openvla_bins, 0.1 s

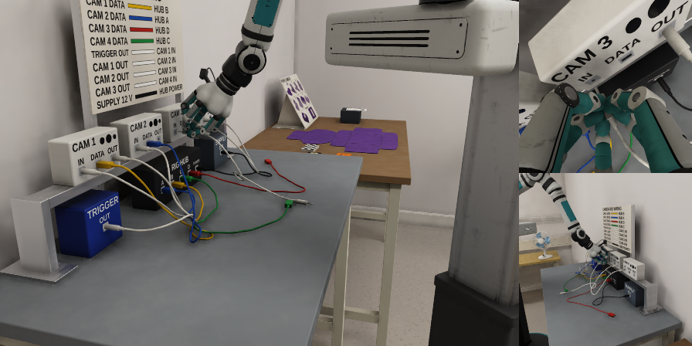R -181 -112 1170, -64 66 40, 72 70 -1, 11, tips 0 -12 142, 8 -3 141, 10 9 143, -11 9 143, -9 -3 140. Base. Camera 401, 0 -96 -29

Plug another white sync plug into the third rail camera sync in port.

127 128 128 128 128 128 0 128 128 128 128 128 128 128 128 128 128 128 128 128 128 128 128 128 128
